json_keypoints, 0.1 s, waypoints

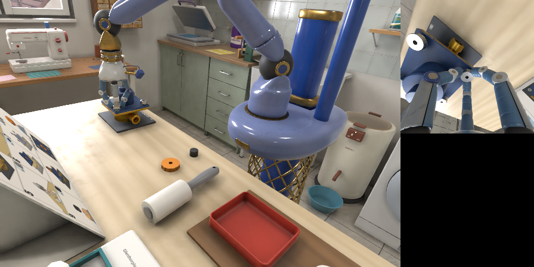R 500 -298 87, 0 0 -100, 99 14 0, 19, tips 0 -18 146, 14 8 146, -16 8 147. Base. Camera 801 448 410, -60 -64 -48, -75 65 6
{"arm": {"points": [500.2, -298.4, 206.7, 480.8, -300.7, 86.7, 519.5, -295.4, 86.7], "thumb": [0.0, -17.9, 146.2], "index": [14.5, 8.5, 146.1], "middle": [-15.7, 8.4, 146.8]}, "base": [0.0, 0.0, 0.000]}

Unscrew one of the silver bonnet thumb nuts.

{"arm": {"points": [500.2, -298.4, 206.5, 474.9, -301.5, 86.5, 525.6, -294.6, 86.6], "thumb": [0.0, -24.0, 146.6], "index": [20.6, 12.0, 146.5], "middle": [-20.6, 11.4, 147.2]}, "base": [0.0, -0.7, 0.000]}
